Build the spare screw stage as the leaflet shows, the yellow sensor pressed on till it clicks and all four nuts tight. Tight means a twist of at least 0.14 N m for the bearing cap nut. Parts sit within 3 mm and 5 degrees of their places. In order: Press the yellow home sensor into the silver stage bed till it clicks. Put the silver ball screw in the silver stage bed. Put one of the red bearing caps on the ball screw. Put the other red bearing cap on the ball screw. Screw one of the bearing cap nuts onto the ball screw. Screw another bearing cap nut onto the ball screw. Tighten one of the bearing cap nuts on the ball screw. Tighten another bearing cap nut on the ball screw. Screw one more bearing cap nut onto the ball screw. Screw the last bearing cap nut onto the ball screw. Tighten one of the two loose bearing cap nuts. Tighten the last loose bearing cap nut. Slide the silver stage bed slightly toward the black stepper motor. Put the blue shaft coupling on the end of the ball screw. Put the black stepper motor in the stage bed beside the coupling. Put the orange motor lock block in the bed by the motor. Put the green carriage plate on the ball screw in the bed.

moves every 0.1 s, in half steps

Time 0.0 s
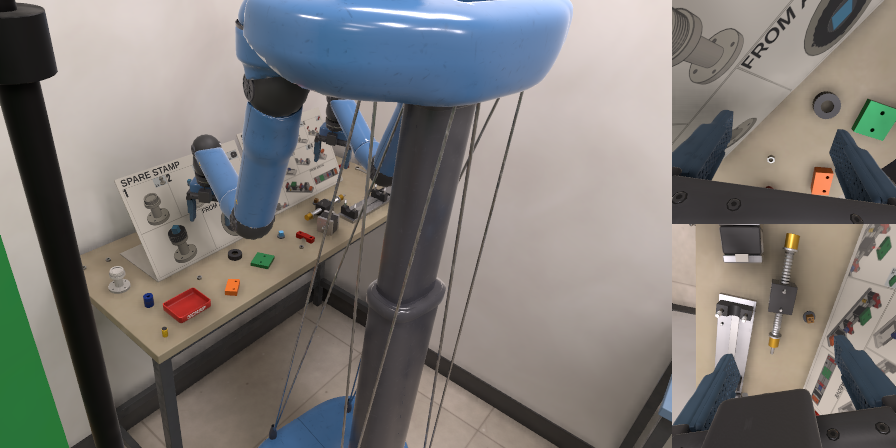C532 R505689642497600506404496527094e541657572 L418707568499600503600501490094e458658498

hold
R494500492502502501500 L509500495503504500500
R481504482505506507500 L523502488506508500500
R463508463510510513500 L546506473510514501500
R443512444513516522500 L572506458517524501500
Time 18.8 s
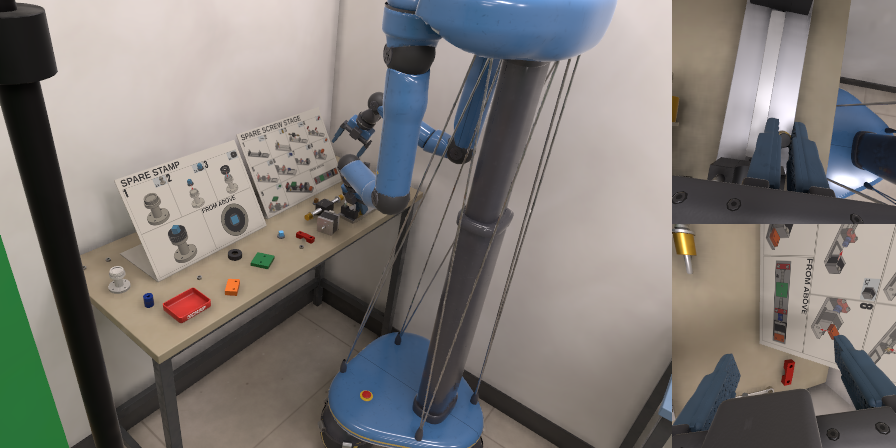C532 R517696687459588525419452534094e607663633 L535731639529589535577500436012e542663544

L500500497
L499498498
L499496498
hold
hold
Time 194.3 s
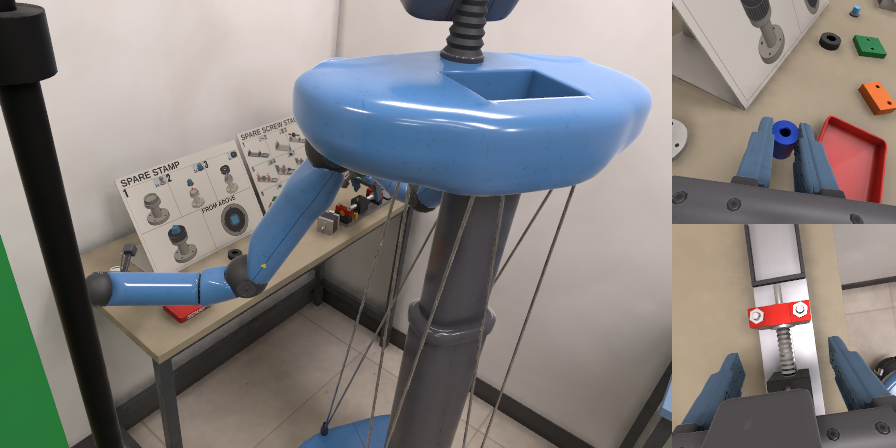C532 R539721652525589539580504439084e570673564 L397723516527556578594502466023e461684476

R447468423519484501500 L579494563476500513500
R442468413523482500500 L587500570471502515500
R436472406526480499500 L592504574470502517500
R434480406526480499500 L592510574470500517500
R434490406526482499500 L589516571470500517500
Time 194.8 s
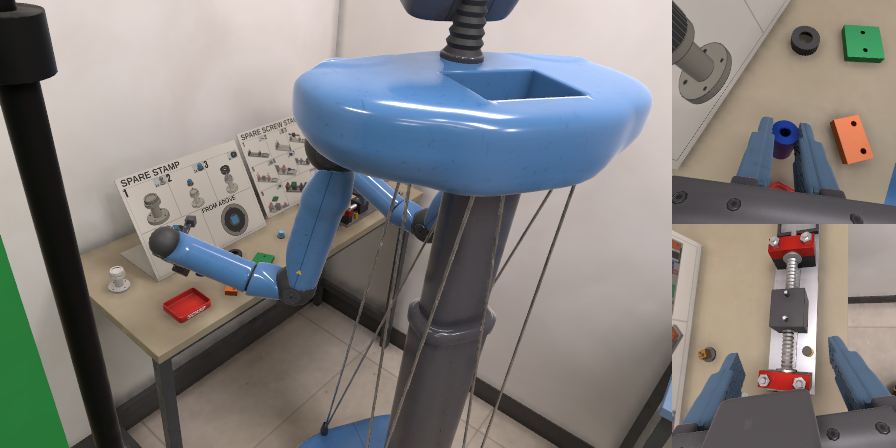C532 R524714631517579559588514455084e572685542 L418723533518577562593506465023e488692483

R435500404525482496500 L586520568471502515500
R434506406525482496500 L568516553477500511500
R437510411525484496500 L543510535485500507500
R451510429520488497500 L521506518494500504500
R468506452513492498500
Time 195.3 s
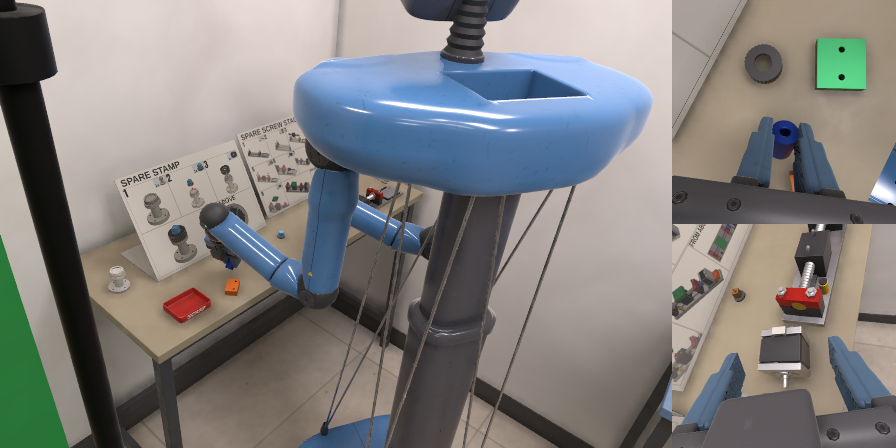C532 R506715605508561579595520474084e575688528 L437727547508590543592509463023e498693481

R484502475507496498500 L502500501500500500500
hold
hold
hold
hold
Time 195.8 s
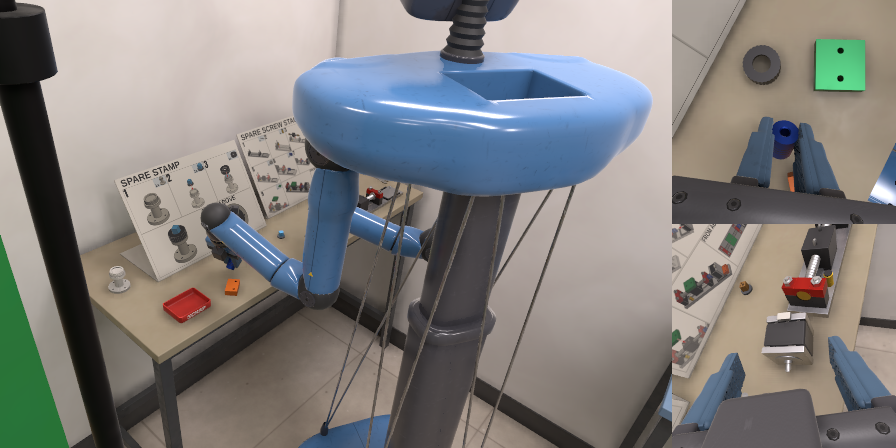C532 R504715602507559581595520477084e574688527 L437727548508590543592509463023e498693481

R500494500 L498492499
R500480500e500482500 L498480499e497482501
R500464500e502464501 L500464500e500464500
R500452500e500456500 L503452499e500456500
R503450499e500458500 L503448499e497458501
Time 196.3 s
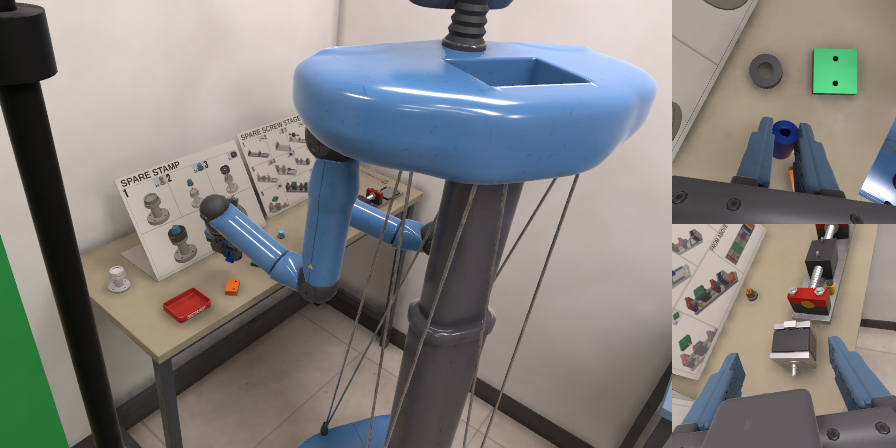C532 R504708602507559581595520477084e574682527 L437720547508590543592509463023e498687481

R501454498e500460500 L500454500e497460501
R500460500e500460500 L500460500e500460500
R500462500e500460500 L500462500e500460500
R500464500e502460501 L500464500e500460500
R500476500e503462499 L500474500e503462499
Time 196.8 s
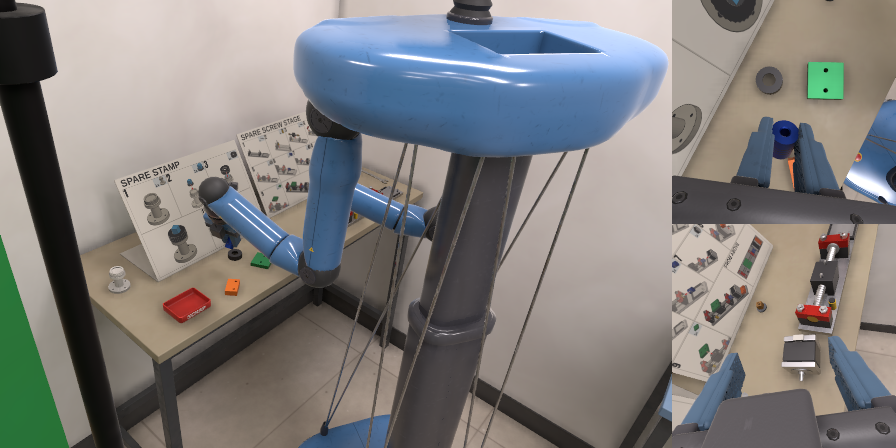C532 R504697602507559581595520477084e574671527 L437709547508590543592509463023e498676481

R500490500
hold
hold
hold
hold
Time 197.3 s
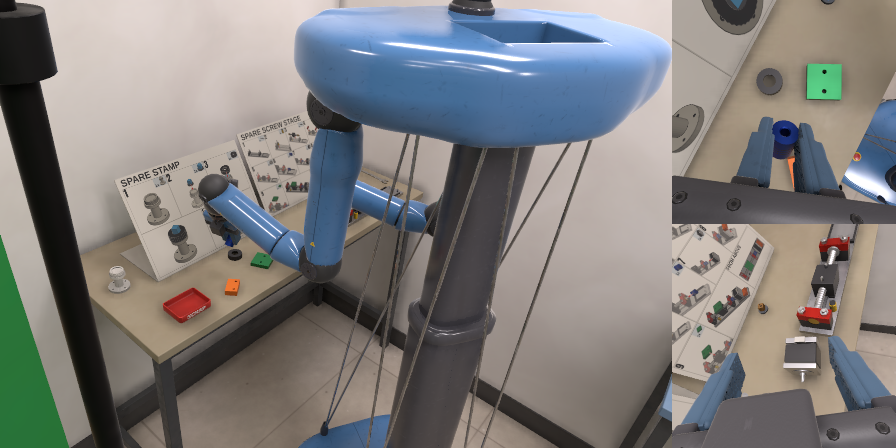C532 R504695602507559581595520477084e574668527 L437707547508590543592509463023e498673481

B501499500
B504495499
B508487497
B514479494
B520471492
